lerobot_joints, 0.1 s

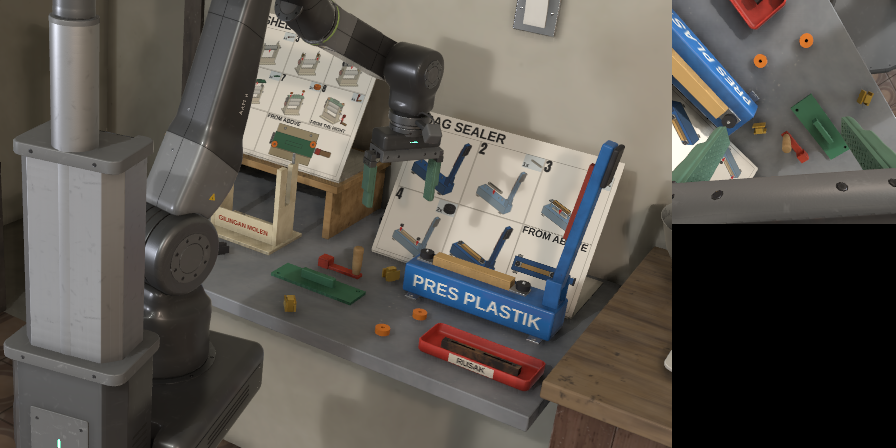R joints 23 29 86 0 65 113, 468 -243 217, 0 0 -100, -69 72 0, 110. Torso joints 461. Base. Camera -1113 -568 866, 88 24 -40, 30 -95 10
{"j1.pos": 22.9, "j2.pos": 29.2, "j3.pos": 86.2, "j4.pos": 0.0, "j5.pos": 64.7, "j6.pos": 113.1, "grip.pos": 100, "t1.pos": 460.5, "forward.pos": 0.0, "left.pos": 0.0, "turn_left.pos": 0.0}

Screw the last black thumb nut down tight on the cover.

{"done": true}
